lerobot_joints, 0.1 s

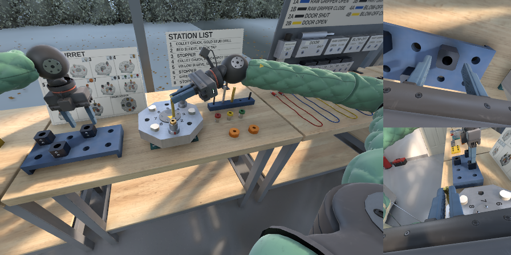R joints 76 77 -70 134 -39 37 129, 549 -167 208, 7 95 -30, 100 -8 -1, 9. L joints 98 44 -91 113 97 -91 60, 699 134 102, 0 0 -100, -16 -99 0, 58. Torso joints 490. Base. Camera 137 -37 458, 69 -31 -65, -41 -91 0
{"right_j1.pos": 76.2, "right_j2.pos": 76.6, "right_j3.pos": -69.9, "right_j4.pos": 134.4, "right_j5.pos": -39.4, "right_j6.pos": 37.3, "right_j7.pos": 129.0, "right_grip.pos": 8, "left_j1.pos": 98.1, "left_j2.pos": 44.0, "left_j3.pos": -91.4, "left_j4.pos": 113.5, "left_j5.pos": 96.8, "left_j6.pos": -91.2, "left_j7.pos": 60.4, "left_grip.pos": 53, "t1.pos": 490.1, "forward.pos": 0.0, "left.pos": 0.0, "turn_left.pos": 0.0}

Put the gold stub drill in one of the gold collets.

{"right_j1.pos": 75.1, "right_j2.pos": 76.5, "right_j3.pos": -70.0, "right_j4.pos": 134.6, "right_j5.pos": -39.0, "right_j6.pos": 36.5, "right_j7.pos": 127.3, "right_grip.pos": 0, "left_j1.pos": 98.1, "left_j2.pos": 44.0, "left_j3.pos": -91.4, "left_j4.pos": 113.5, "left_j5.pos": 96.8, "left_j6.pos": -91.2, "left_j7.pos": 60.4, "left_grip.pos": 53, "t1.pos": 490.2, "forward.pos": 0.0, "left.pos": 0.0, "turn_left.pos": 0.0}
